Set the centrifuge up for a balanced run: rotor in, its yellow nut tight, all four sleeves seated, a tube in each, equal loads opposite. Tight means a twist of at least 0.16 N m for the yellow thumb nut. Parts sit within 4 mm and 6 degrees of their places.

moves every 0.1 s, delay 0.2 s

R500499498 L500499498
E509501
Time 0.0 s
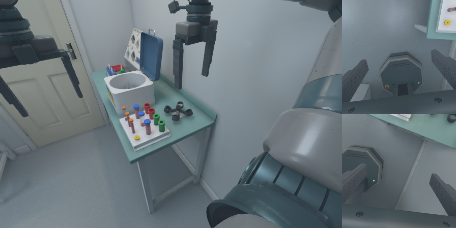C539 R519555371500600500573500568128e600496344 L416560343500600500573500568128e388506263 E457538

E531503
E563507
E597511
E625514
E643516
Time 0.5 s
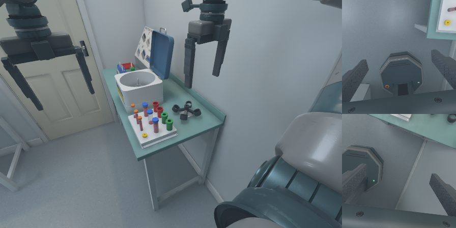C539 R533555368500600500580500560128e611496334 L427560351500600500580500560128e392506274 E463539

E648516
E639515
E618513
E586510
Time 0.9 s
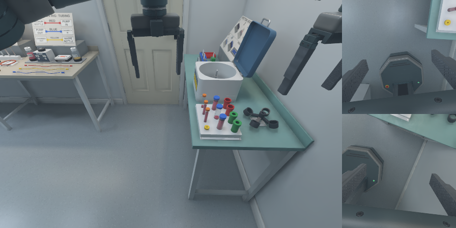C543 R600554332500600500600500510128e648495262 L501559372500600500600500509128e431505326 E495542

E551506
hold
hold
hold
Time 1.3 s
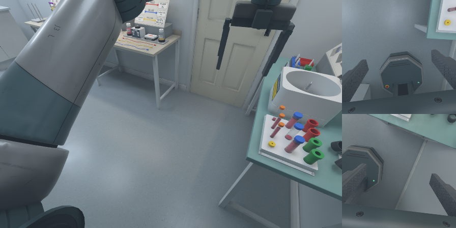C545 R633553283500600500595500468128e648494199 L559558360500600500595500468128e476504347 E519545

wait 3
R499498499 L498498499
R499492499e500493502 L498493499e502495500
R499484499e500485502 L498484499e502487500
R498474499e500476502 L499474499e503478499
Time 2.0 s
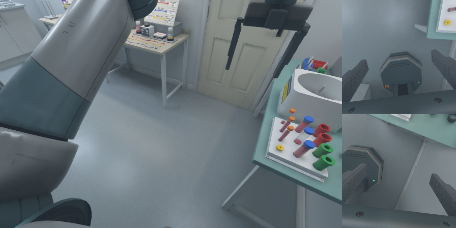C546 R634553278500600500594500465128e647494195 L563558359500600500594500465128e479504348 E521545

R498467499e499471503 L498467499e503473499
R498466499e499469503 L498466499e504472499
R498467499e500470503 L498468499e503472499
R498474499e501472503 L499474499e502474501
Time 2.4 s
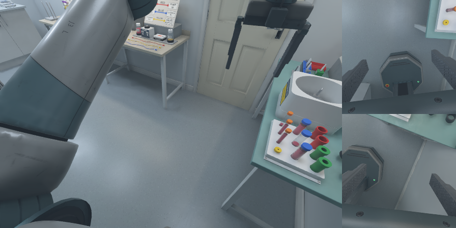C546 R635552278500600500594500465128e646493194 L563557359500600500594500465128e479504348 E521545

R498482500e502480503 L499483499e502481501
Re502489502
hold
hold
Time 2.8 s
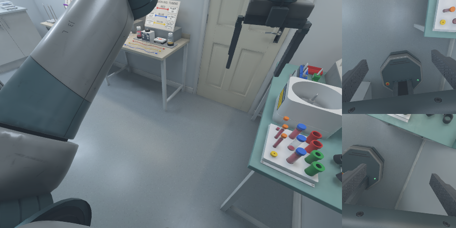C546 R634552278500600500594500465128e646493195 L563558358500600500594500465128e480504348 E521545

hold
hold
hold
B501502498
R499499499 B503506493
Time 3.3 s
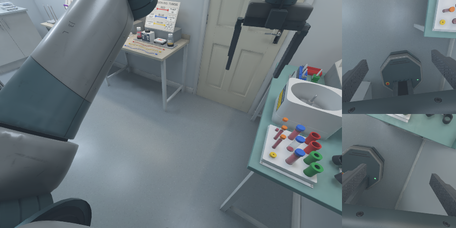C546 R634553279500600500594500465128e647494195 L563558358500600500594500465128e479504348 E521545

L498499500 B506511486
B509515479
B512520473
B515525467
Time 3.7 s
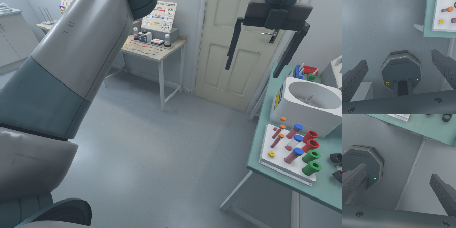C546 R634553279500600500594500465128e647494196 L563558359500600500594500465128e479504348 E521545

B517530461
B520534455
B523538449
B526542444
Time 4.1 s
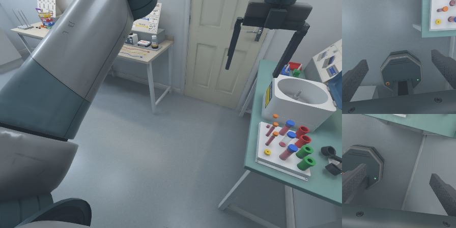C546 R634553279500600500594500465128e648494196 L563558359500600500594500465128e478504346 E521545

B528545439
B530548434
B533551430
B535555426
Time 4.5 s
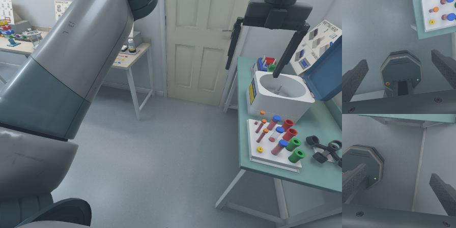C546 R635553279500600500594500465128e649494197 L563558359500600500594500465128e478504345 E521545

B536557422
B537559419
B539561417
B541562415
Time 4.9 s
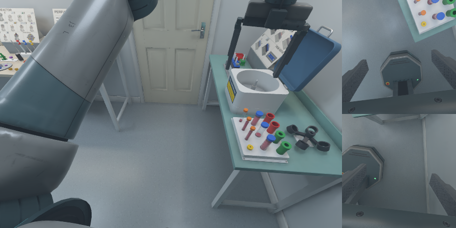C546 R635553279500600500594500465128e650494197 L563558359500600500594500465128e478504345 E521545

B542563413
B542564412
B542565411
B543565411
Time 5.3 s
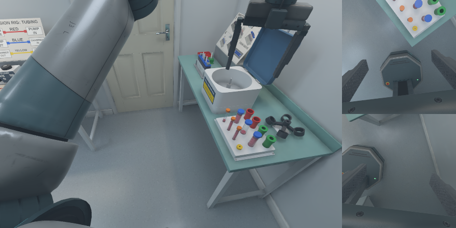C546 R635553279500600500594500465128e650494197 L563558359500600500594500465128e479504344 E521545

B543565411
B542565411
B541564412
B541562414
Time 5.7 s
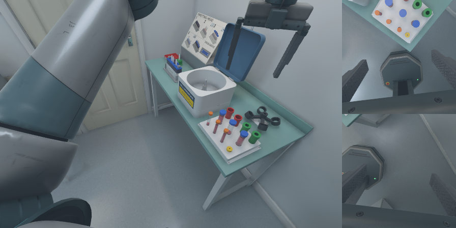C546 R635553279500600500594500465128e651494197 L563558359500600500594500465128e479504344 E521545

B540560417
B538559420
B536557423
B534554426
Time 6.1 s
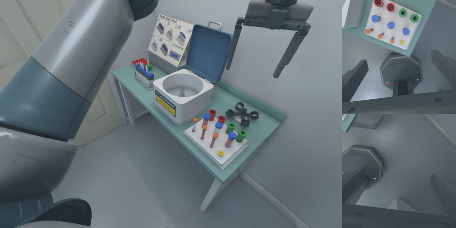C546 R635553279500600500594500465128e650494196 L564558359500600500594500465128e479504344 E521545

B533551429
B531549434
B528546439
B525542444
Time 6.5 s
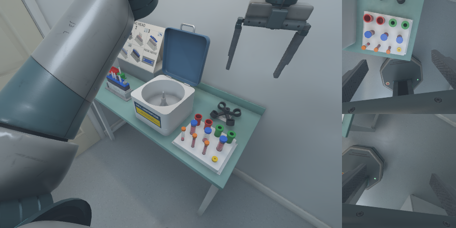C546 R635553278500600500594500465128e650494196 L564558359500600500594500465128e479504345 E521545

B523537449
B520533455
B517529460
B515526466
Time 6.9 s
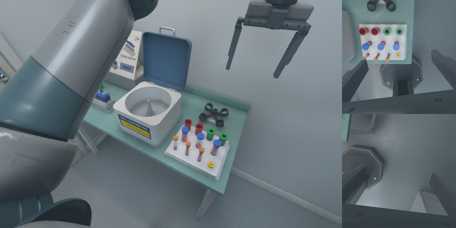C546 R635553278500600500594500465128e649494195 L564558358500600500594500465128e480504346 E521545

B512521473
B509516480
B506511486
B503506492
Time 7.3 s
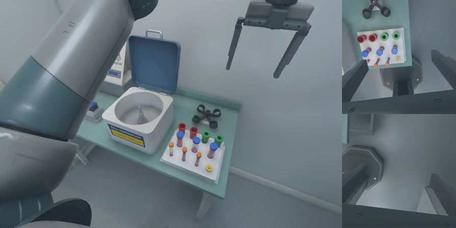C546 R635553278500600500594500465128e648494194 L563558358500600500594500465128e480504346 E521545

hold
hold
hold
hold
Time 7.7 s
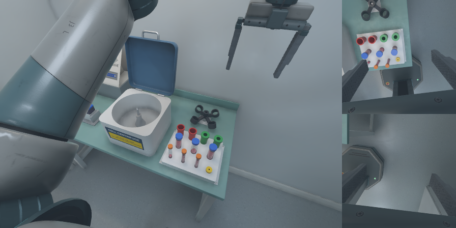C546 R635553278500600500594500465128e647494194 L563558358500600500594500465128e480504347 E521545

hold
hold
R498499499
hold
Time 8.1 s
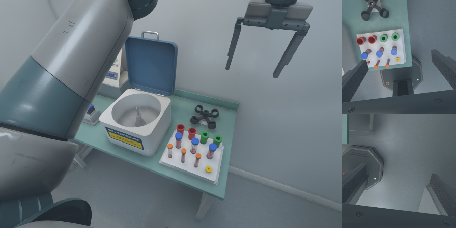C546 R635553279500600500594500465128e647494195 L563558359500600500594500465128e479504348 E521545

hold
L497506505500500500495
L495515514500500500483
L491532528
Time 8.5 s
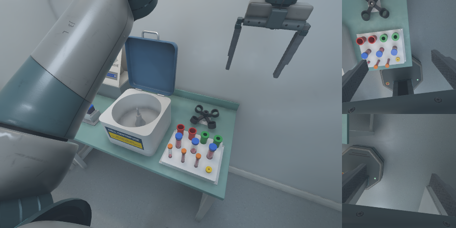C546 R635553278500600500594500465128e647494195 L563558359500600500594500465128e479504348 E521545

L489546541500501500486
L487557550
L486563555500501499487e496541517
L485565556
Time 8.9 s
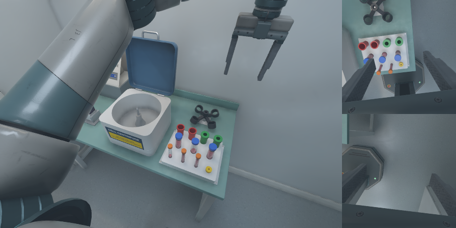C546 R634553279500600500594500465128e647494195 L561568368499600500593500464097e478509351 E521545

L485565557501501499485
L485566556
L486567555501501500485
L487570552501501500500e515548504
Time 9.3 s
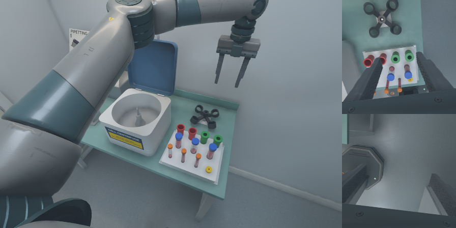C546 R635553278500600500594500465128e647494194 L557589385500600499593499463069e477522356 E521545

L488573547e519549501
L490577539e519550498
L491578530e520552497
L494573520e518550494
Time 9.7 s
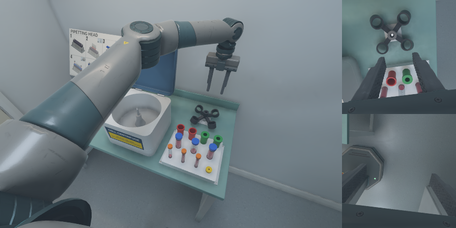C546 R635553278500600500594500465128e647494194 L554611402500600499593500463054e480538358 E521545

L496565512e518543493
L497549505
L498534501
L498518500
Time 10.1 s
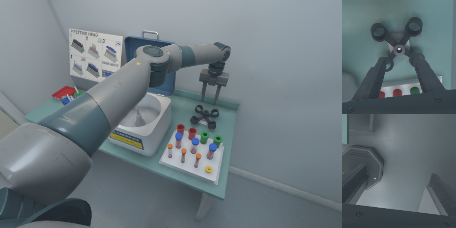C546 R635553278500600500594500465128e647494194 L552635409500600499593500462054e485553357 E521545

hold
hold
hold
hold
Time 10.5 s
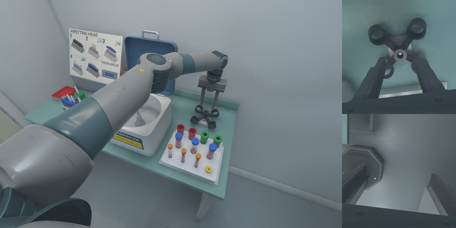C546 R634553278500600500594500465128e647494194 L552641409500600500593500462054e486558356 E521545

hold
hold
L498498498
L497497497
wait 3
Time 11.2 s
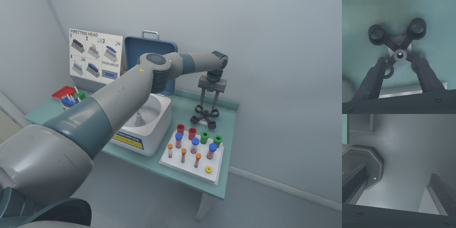C546 R635553278500600500594500465128e647494194 L552641409500600500593500462054e486558356 E521545

hold
L499506498500500500497
L499514497
L499524496500500500495
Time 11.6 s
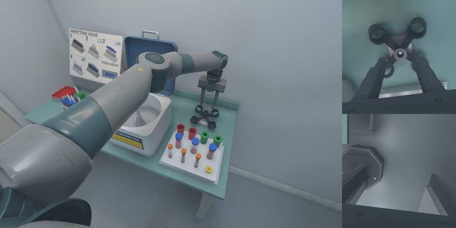C546 R635553278500600500594500465128e647494194 L551641409500600500593500462054e485558357 E521545

L499528496
L499528497
L499525498
L498521498
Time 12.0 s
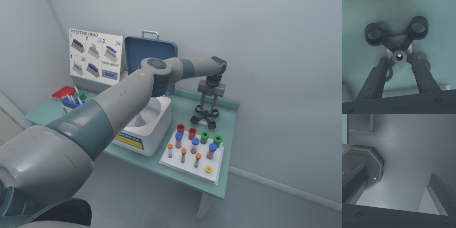C546 R635553278500600500594500465128e647494194 L552648408500600500593500463046e486562356 E521545

L498516499
L498511499
hold
hold
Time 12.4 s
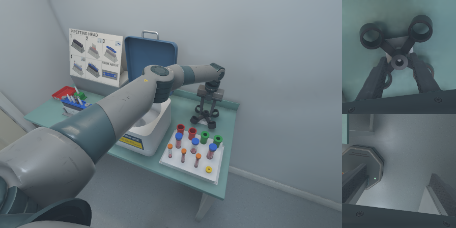C546 R635553278500600500594500465128e647494194 L552655408500600499593500462046e488567354 E521545

hold
L498499498501500500478
hold
hold
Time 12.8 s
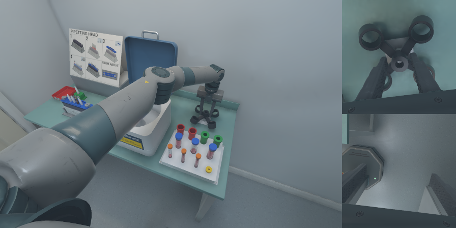C546 R634553278500600500594500465128e647494194 L552656408500600500593500462046e489568354 E521545

hold
L498498499
hold
L498498499500500500490
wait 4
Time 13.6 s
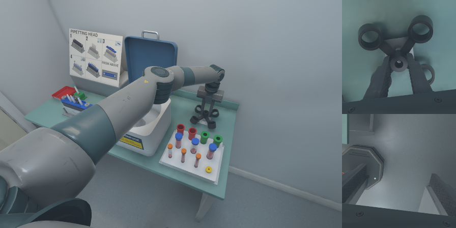C546 R634553278500600500594500465128e647494194 L552656408500600500593500462031e488568354 E521545

hold
L498489499
L498479499
L498465499
L498454498e494472506
L497440496e489462507
L495428493e485453509
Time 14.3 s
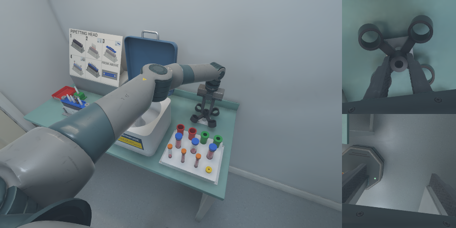C546 R634553278500600500594500465128e646494194 L552652408500600500593500463031e486565355 E521545

L488420486
L478422478499498500500
L464436467499491499500
L453452460499483499500e432463512
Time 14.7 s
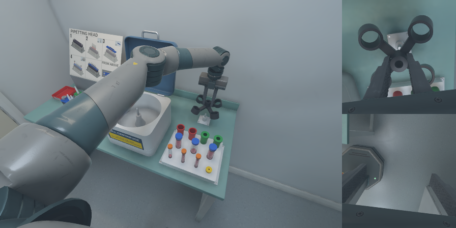C546 R634553278500600500594500465128e647494194 L551632407500600501593501462031e480551358 E521545

L442468453499477500500e424468508
L435478449499475500500e423473504
L429484449499474500500e421479500
L424487453499473500500e419483495
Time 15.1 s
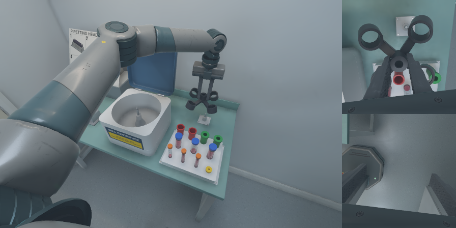C546 R634553278500600500594500465128e647494194 L539615396501600501597500476031e459537363 E521545

L419489463498475500500e420489491
L414491474498477500500e419493486
L412492488498481500500e420498482
L411494500499483500500e422502478
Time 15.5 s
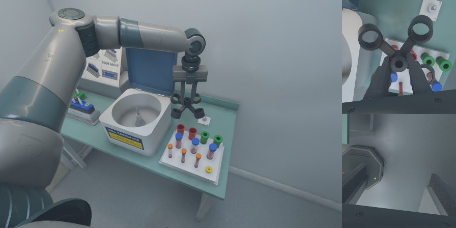C546 R635553278500600500594500465128e647494194 L516611382500600502600500504031e433531362 E521545

L412496510499486500500e427505475
L413497518499487501500e432507473
L420498521500487501500e442509474
L429500520500487501500e454508477
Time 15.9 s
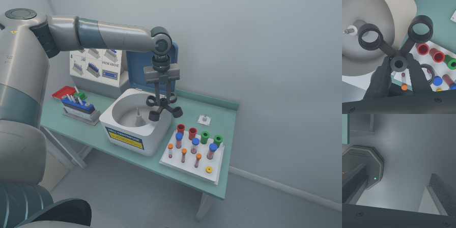C546 R635553278500600500594500465128e647494194 L489610380501600501597499524031e408531355 E521545

L443506517500490501500e466509482
L455512514500494500500e473510485
L470516509e483511491
L482518504e491511496
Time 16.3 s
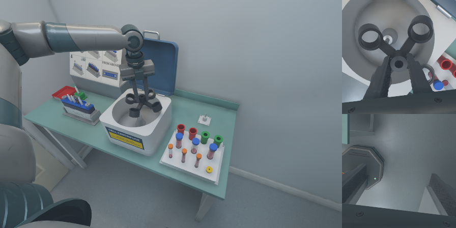C546 R635553278500600500594500465128e648494194 L466610387500600500593500536031e391533347 E521545

L492514501e498507500
hold
hold
hold
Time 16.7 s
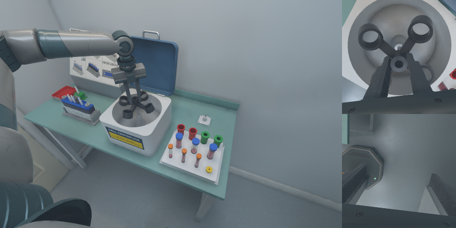C546 R635553278500600500594500465128e648494194 L458616389500600500592500539031e386537345 E521545

hold
hold
hold
L500498499
L501498499
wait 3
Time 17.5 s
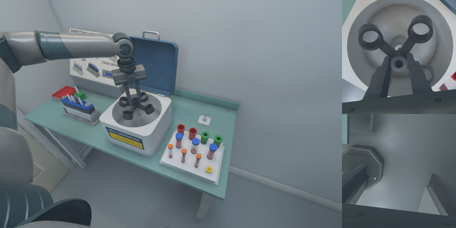C546 R635553278500600500594500465128e648494194 L458617390500600500592500539031e386537345 E521545

L500502499
L501506498
L501511498
L501513498
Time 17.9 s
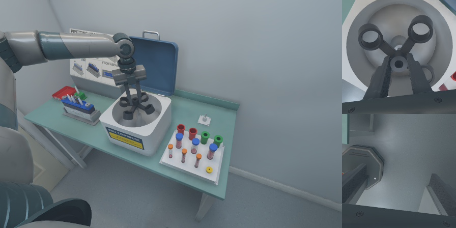C546 R635553278500600500594500465128e648494194 L458617390500600500592500539031e386537345 E521545

L500515498
L500515499
L499518499
L499521499
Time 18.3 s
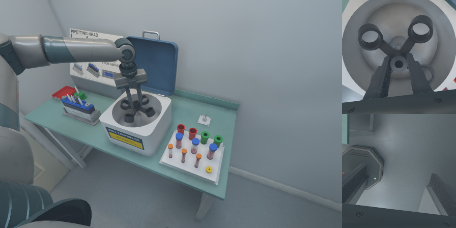C546 R635553278500600500594500465128e647494194 L459622389500600500592500539031e387539346 E521545

L499520499
L500518499
L500513499
L500509499
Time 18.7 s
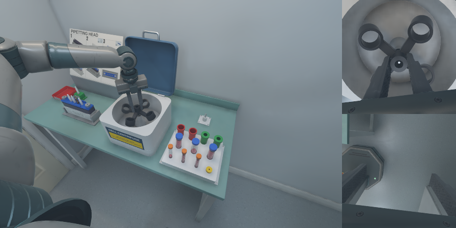C546 R635553278500600500594500465128e647494194 L459629389500600500592500539031e387542346 E521545

L500505499e503500502
hold
hold
hold
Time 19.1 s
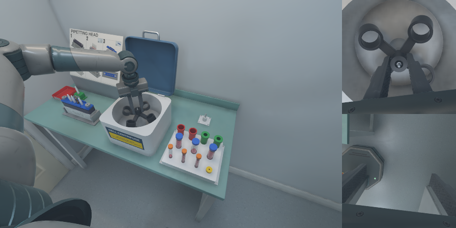C546 R635553278500600500594500465128e648494194 L459633389500600500592500539031e388543347 E521545

hold
L499499499500500500513
hold
hold
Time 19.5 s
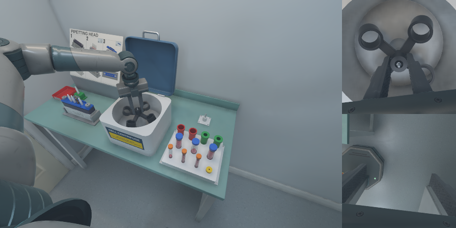C546 R635553278500600500594500465128e648494194 L459633389500600500592500539032e388543347 E521545

hold
L500494499
L500484499
L503465496
L508446492
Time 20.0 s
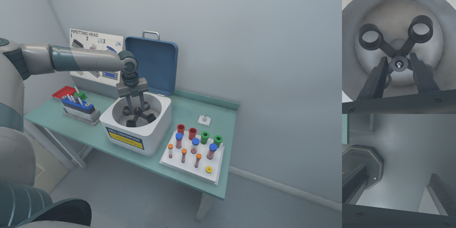C546 R635553279500600500594500465128e648494194 L459632389500600500592500539044e388543347 E521545

L523442481e509473502
L543457466e522475510
L560477453e536481518
L570492445e548488524
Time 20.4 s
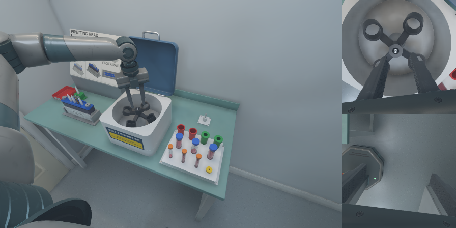C546 R635553278500600500594500465128e648494195 L463617387501600500592499539044e388538346 E521545

L574499443e556490526
L575501442e562490526
L575502441e570492525
L575501441e574492522
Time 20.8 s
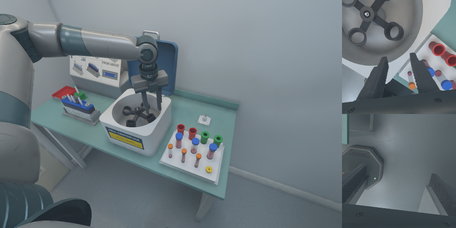C546 R635553279500600500594500465128e647494195 L484614370499600501592500539044e400532352 E521545

L575502441e580493519
L574501442e585493514
L575501442e587496510
L574502441e590497504
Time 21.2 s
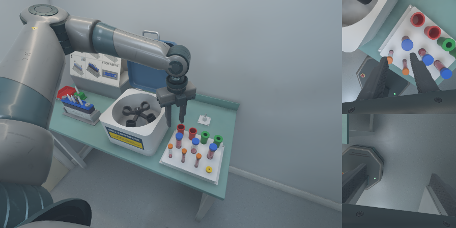C546 R635553278500600500594500465128e647494195 L508615352499600501592500539044e423529360 E521545

L571507443e589502499
L566516447e585509495
L553529458
L533544473
